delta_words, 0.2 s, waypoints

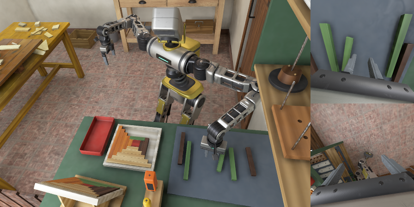R -393 874 1299, 0 100 0, 27 0 96, 110. L 197 986 560, 0 100 0, -93 0 36, 36. Base. Camera 1049, -6 72 69, 100 8 0

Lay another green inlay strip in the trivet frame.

L right 37 down 7 near 8 cw 1
